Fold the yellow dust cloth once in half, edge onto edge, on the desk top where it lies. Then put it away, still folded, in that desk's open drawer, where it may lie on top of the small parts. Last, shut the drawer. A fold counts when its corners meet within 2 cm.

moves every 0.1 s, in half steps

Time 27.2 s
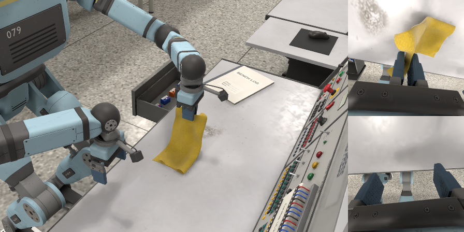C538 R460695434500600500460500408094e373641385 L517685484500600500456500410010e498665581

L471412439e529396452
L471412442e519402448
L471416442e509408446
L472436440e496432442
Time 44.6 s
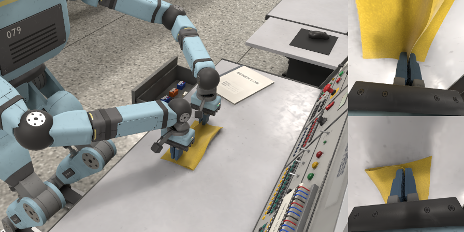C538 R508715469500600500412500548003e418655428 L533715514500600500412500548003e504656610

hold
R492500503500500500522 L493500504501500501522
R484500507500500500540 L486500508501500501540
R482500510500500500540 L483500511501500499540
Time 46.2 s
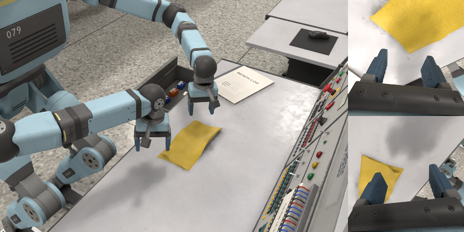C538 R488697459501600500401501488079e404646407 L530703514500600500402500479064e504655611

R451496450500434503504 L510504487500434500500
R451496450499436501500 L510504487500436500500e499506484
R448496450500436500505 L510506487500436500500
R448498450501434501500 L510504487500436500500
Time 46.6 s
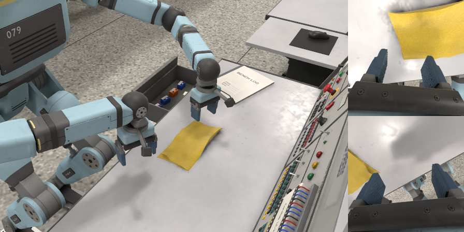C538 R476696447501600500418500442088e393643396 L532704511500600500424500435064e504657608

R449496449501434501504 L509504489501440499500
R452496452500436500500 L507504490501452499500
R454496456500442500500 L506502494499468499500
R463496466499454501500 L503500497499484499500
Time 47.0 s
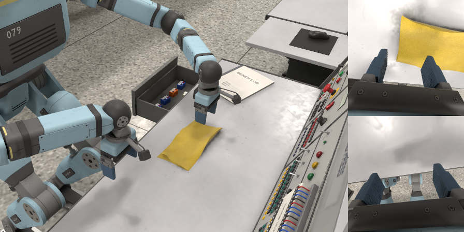C538 R466696437500600500453500412092e381640388 L534705510500600500449500414064e503660605

R476498476499468501500
R487500487500484500500
hold
hold
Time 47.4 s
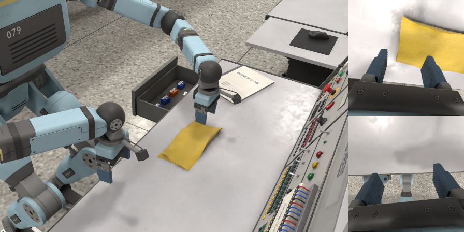C538 R464695435500600500463500407092e376639386 L534705509500600500449500414064e503660605

hold
hold
L501506499
L506532489
L511558480
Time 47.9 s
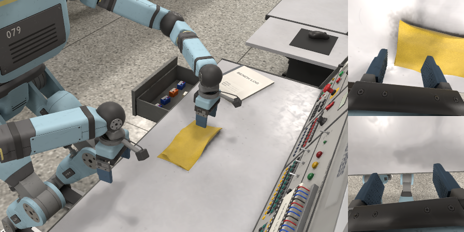C538 R464695435500600500462500407092e377639386 L534708508500600500449500414064e502661603

L509560486
L504546496
L500526500
L500514500
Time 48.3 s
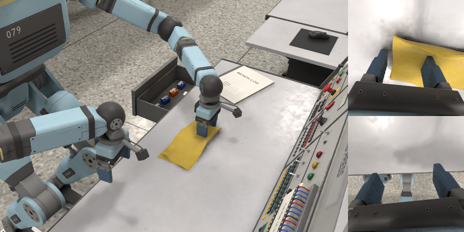C538 R464695435500600500462500407092e377639386 L535717506500600500449500414064e501665600

hold
L499510501
hold
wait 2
L500510500503500500490
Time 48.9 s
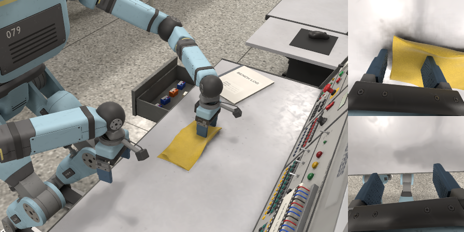C538 R464695435500600500462500407092e377639386 L535717506500600499449499414064e500665600

L499510499
L496510496503500500479
L494510494
L493510493501500499490
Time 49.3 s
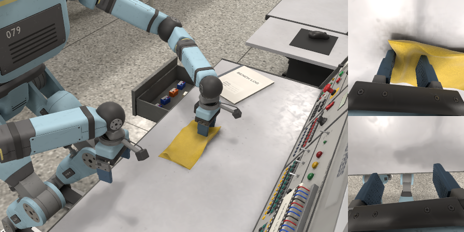C538 R464695435500600500462500407092e377639386 L535717505500600500449499414043e500665599

L493510490
L494510491503500500490
L493510490
L493510490503500500490
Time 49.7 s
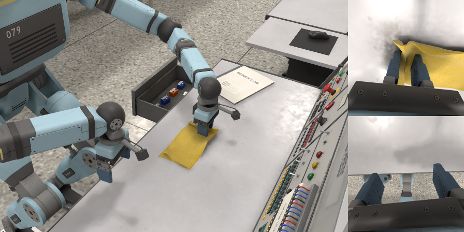C538 R464695435500600500462500407092e377639386 L533717503500600500449500414023e500665597

L493510490501500499490
L493510490500500500493
L493510490500500500493
L494510491
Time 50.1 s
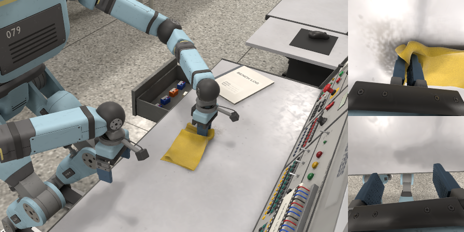C538 R464695435500600500462500407092e377639386 L532717501500600500449500414008e500666596

L494510491
hold
hold
L497510500
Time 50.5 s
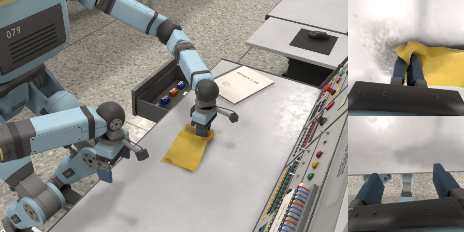C538 R464695435500600500462500407092e377639386 L532717500500600500449500414008e500666595

hold
hold
L494480497
L492448494
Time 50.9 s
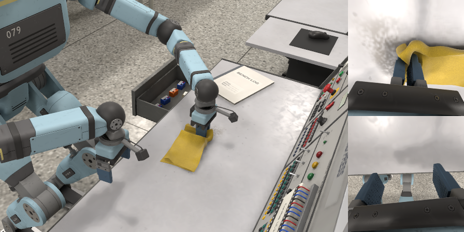C538 R464695435500600500462500407092e377640386 L531716499500600500449500414008e500665595

L489420491
L484408490
L486404489
L487404490e516456490
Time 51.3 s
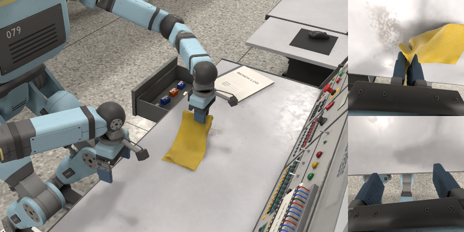C538 R464695435500600500462500407092e377639386 L528696497501600500449500414008e503659594

L486406491501500501500
R500500500 L484406499
L480410517e514460514
L476422541e518450541
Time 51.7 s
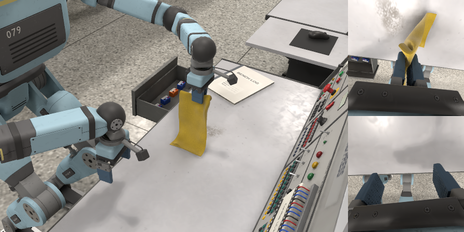C538 R464696435500600500462500407092e377639386 L524676498500600500449500414008e506650594

L471446571e515456575
L471472593e511456599
L471490605e501472612
L470500609501498501500e491490610
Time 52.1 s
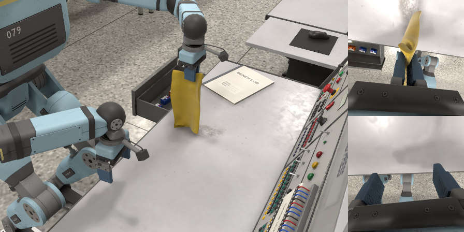C538 R464695435500600500462500407092e377639386 L518668516501600500449500414008e508641614

L470506609
L473506609
L473506609
L470506609
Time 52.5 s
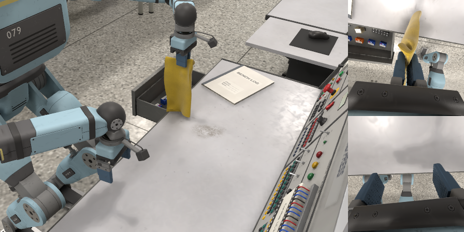C538 R464695435500600500462500407092e377640386 L511668540501600500450501414008e503640638

L470508609
L471512605
L475522592
L478532575
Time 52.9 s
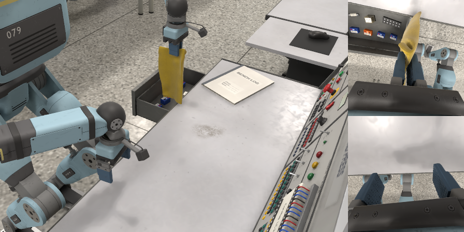C538 R464695435500600500462500407092e377640386 L505671562500600500450501414008e492638660

L483540559
L484542547
L487542535
L490538527
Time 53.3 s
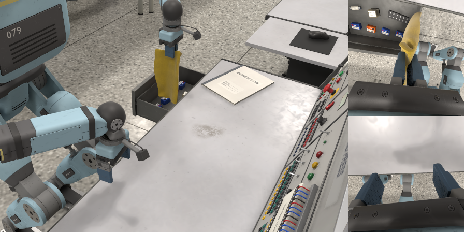C538 R464695435500600500462500407092e377640386 L501680572500600501450501414008e484637671

L496524516
hold
hold
hold
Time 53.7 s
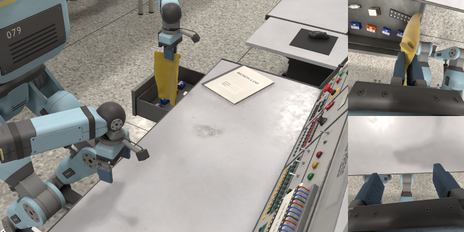C538 R464695435500600500462500407092e377640386 L501683574500600501450501414008e483637673

hold
hold
hold
hold
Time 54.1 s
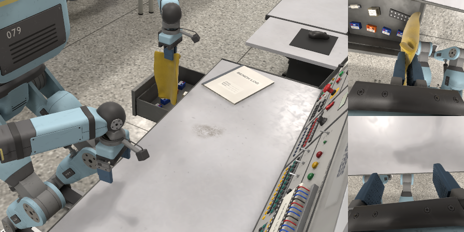C538 R464695435500600500462500407092e377640386 L501683574500600501450501414008e483637673

hold
hold
hold
hold
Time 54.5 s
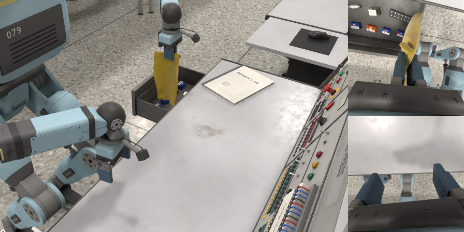C538 R464695435500600500462500407092e377640386 L501683574500600501450501414008e483637673

hold
hold
hold
hold
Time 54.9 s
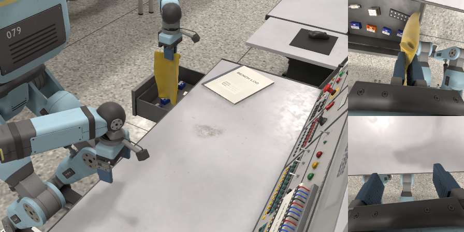C538 R464695435500600500462500407092e377640386 L501683574500600501450501414008e483637673

hold
hold
hold
hold
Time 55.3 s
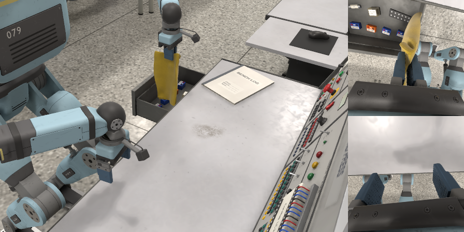C538 R464695435500600500462500407092e377640386 L501683574500600501450501414008e483637673

hold
hold
hold
hold
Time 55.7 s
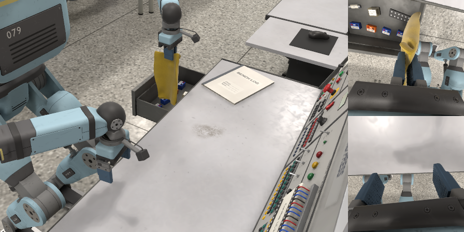C538 R464695435500600500462500407092e377640386 L501683574500600501450501414008e483637673

hold
hold
L499530499500498500500
L499560499
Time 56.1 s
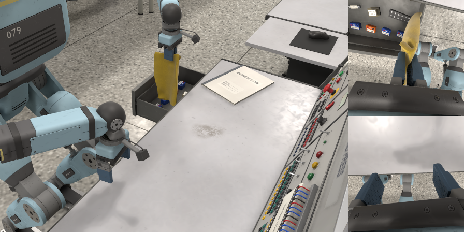C538 R464695435500600500462500407092e377640386 L501685574500600501450501413008e483637672

L500578503
L504580507
L510572518
L515562530
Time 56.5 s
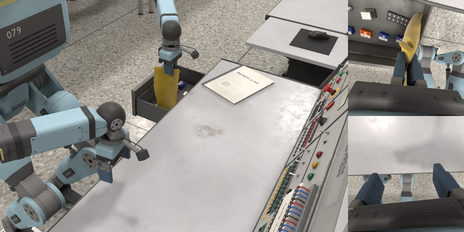C538 R464695435500600500462500407092e377640386 L502702576500600501450501413008e482642673

L521554538
L524548541
L525546545
L525546545
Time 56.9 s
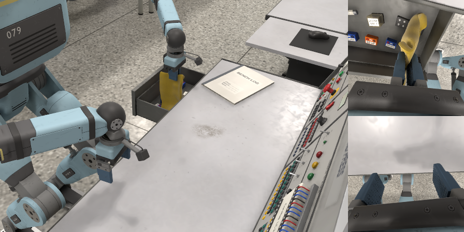C538 R464695435500600500462500407092e377640386 L507714585500600501450501413008e478641677

L525546545
L525546545
L525546545500500500500
L524546544
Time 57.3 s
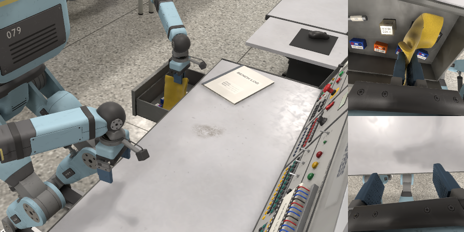C538 R464695435500600500462500407092e377640386 L512724595500600501450500413008e475640680

L527546544
L527546544
L525546545
L524546544
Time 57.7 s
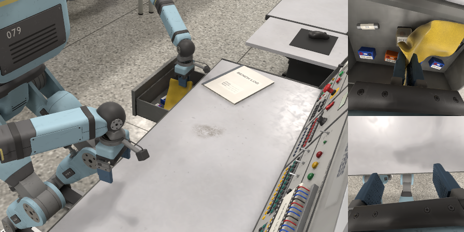C538 R464695435500600500462500407092e377640386 L518734605500600501450500413008e474641681

L522540540
L520532534
L517526531
L515520527
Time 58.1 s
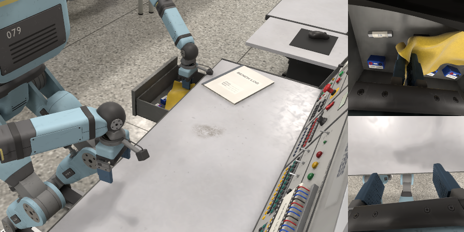C538 R464695435500600500462500407092e377640386 L522742613499600500450500413008e473642681

L511512517
hold
L500500500
hold
hold
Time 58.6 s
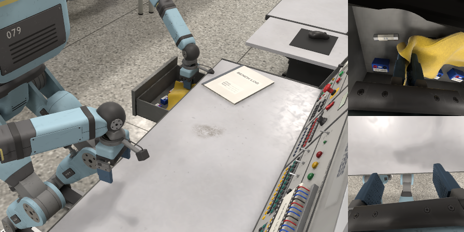C538 R464695435500600500462500407092e377640386 L524744615500600501450500413008e473642681

L503500506500500500518
L506500511500500500540
L510500516500500500540
L511498520500500500540
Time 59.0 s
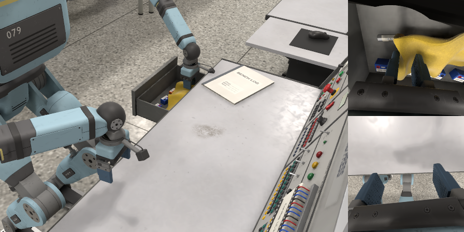C538 R464695435500600500462500407092e377640386 L525744617500600501450500413036e473642682

L510488518500500500526
L508476514
L504458507
L499444504
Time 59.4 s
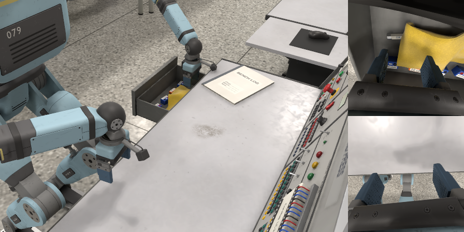C538 R464695435500600500462500407092e377640386 L527738620500600500450500413062e471638684

L490430501
L483424500
L462432498
L442446498
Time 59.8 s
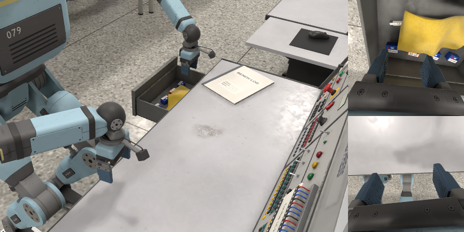C538 R464695435500600500462500407092e377640386 L522723620500600501450500413062e466630689

L428464495
L419480495
L417488495
L421488494
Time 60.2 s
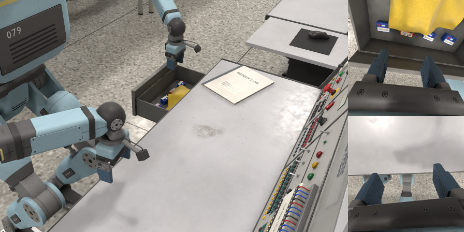C538 R464695435500600500462500407092e377640386 L505717619500600501450501413062e460621693

L435490494
L453492498
L476496498
L492500500
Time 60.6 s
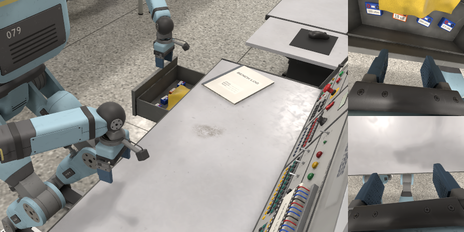C538 R464695435500600500462500407092e377640386 L494715618500600501450501413062e457617695

hold
hold
L518502524
L538502550
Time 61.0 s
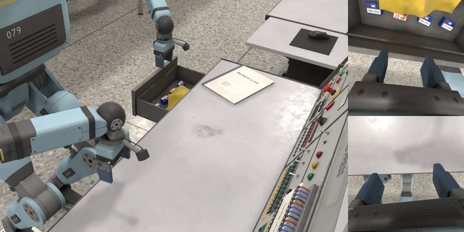C538 R464695435500600500462500407092e377640386 L496715621500600501450500413062e456616695

L551502568e480480511
L558504581e477486511
L562504585e486484506
L560506587e492490503
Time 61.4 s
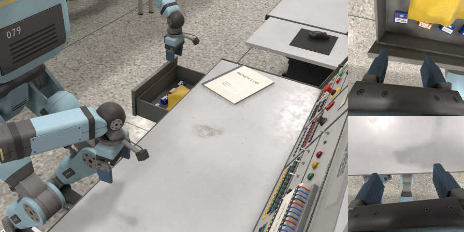C538 R464696435500600500462500407092e377640386 L508716637499600500450500413062e452612697

L563508584
L565516582
L565522580
L560526572
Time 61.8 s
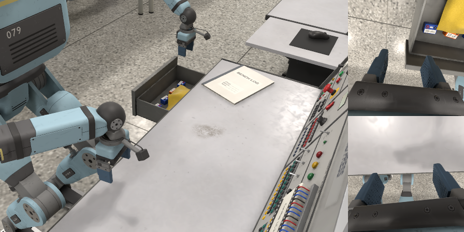C538 R464695435500600500462500407092e377640386 L522720656499600500450500413062e453613697

L549524558
L535518541
L518508521
hold
